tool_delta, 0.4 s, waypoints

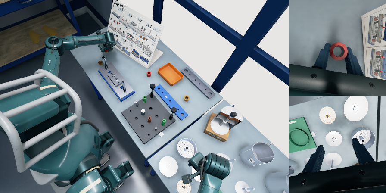R 218 752 60, 0 100 0, -60 0 80, 62. L -275 912 881, -31 85 42, 80 0 60, 33. Base. Camera 1808, 0 88 48, 100 -1 0

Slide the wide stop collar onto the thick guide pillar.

R500500500 L495458361500499500467 B500500500
